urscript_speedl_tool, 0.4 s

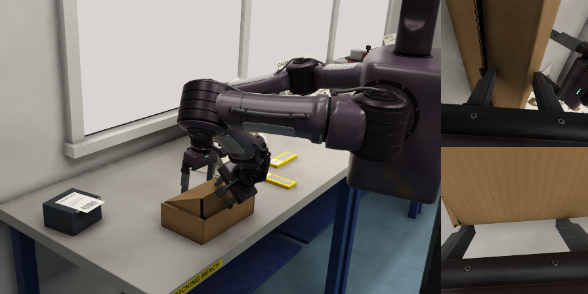R -43 666 1407, -7 100 5, -61 0 -79, 110. L 37 623 1273, -33 67 66, -56 -71 44, 49. Base. Camera 737, 2 36 93, 100 -4 0

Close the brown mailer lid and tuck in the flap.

speedl(in_tool([0.000, 0.000, 0.000, 0.00, 0.00, 0.00]), a=5) # right
rq_move(0) # right
speedl(in_tool([-0.005, -0.065, -0.014, 0.20, 0.00, -0.08]), a=5) # left
rq_move(110) # left
set_base([0.000, 0.000, 0.000])
